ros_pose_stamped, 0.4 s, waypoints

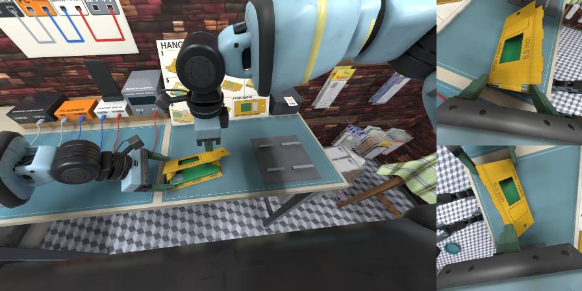R 428 -8 132, 0 0 -100, 100 1 0, 0. L 423 128 24, 20 -65 -74, -97 -21 -9, 88. Base. Head -6 52. Camera 191 -8 436, 61 -7 -79, -11 -99 0
right_pose: {position: {x: 0.4278, y: -0.0083, z: 0.1320}, orientation: {x: -0.705, y: -0.709, z: 0.000, w: 0.001}}
right_gripper: {position: 0.0000}
left_pose: {position: {x: 0.4227, y: 0.1276, z: 0.0236}, orientation: {x: 0.714, y: -0.599, z: 0.306, w: 0.197}}
left_gripper: {position: 0.0884}
base: {forward: 0.0000, left: 0.0000, turn_left: 0.000}
head: {pan: -0.106, tilt: 0.906}

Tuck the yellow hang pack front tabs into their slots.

right_pose: {position: {x: 0.4282, y: -0.0085, z: 0.1312}, orientation: {x: -0.705, y: -0.709, z: 0.001, w: 0.001}}
left_pose: {position: {x: 0.4343, y: 0.1264, z: 0.0211}, orientation: {x: 0.687, y: -0.632, z: 0.299, w: 0.200}}
left_gripper: {position: 0.0733}
base: {forward: 0.0004, left: 0.0003, turn_left: 0.000}
head: {pan: -0.109, tilt: 0.902}
